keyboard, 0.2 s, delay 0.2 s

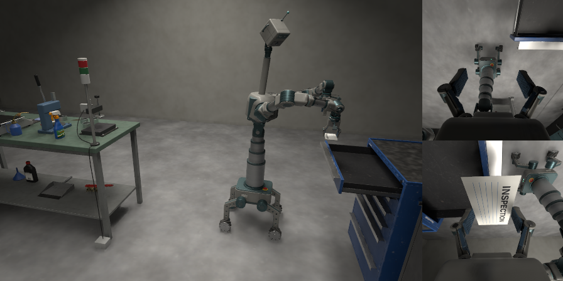R 808 614 1753, 8 95 29, -97 0 26, 75. L 857 540 2037, 0 100 0, -26 0 -97, 96. Base. Camera 776, 0 35 94, 100 -1 0

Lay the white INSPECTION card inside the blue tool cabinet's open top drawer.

R> x4 B 24 -7 0.5
